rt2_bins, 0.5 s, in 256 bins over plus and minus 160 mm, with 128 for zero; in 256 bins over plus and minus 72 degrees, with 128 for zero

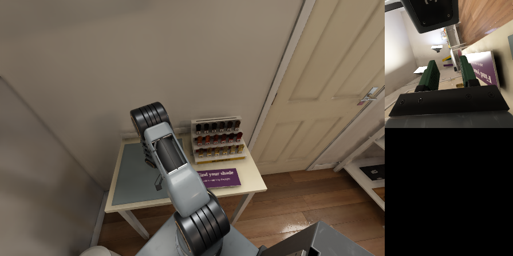R 247 -145 115, -96 -24 -17, 17 1 -99, 43. Base. Head -48 44. Camera -5 106 784, 48 -53 -70, -74 -67 0

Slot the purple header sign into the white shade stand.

0 159 91 96 132 128 179 39 128 128 128 128 128
